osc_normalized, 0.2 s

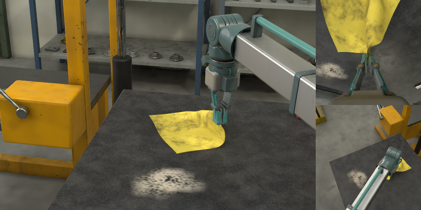R 735 426 954, 1 0 -100, 53 -85 1, 3. Base. Camera -442 364 1547, 89 17 -43, 19 -98 1

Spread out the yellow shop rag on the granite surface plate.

[-0.111, 0.156, -0.035, 0.000, 0.000, 0.000, 0.92, 0.000, 0.000, 0.000]
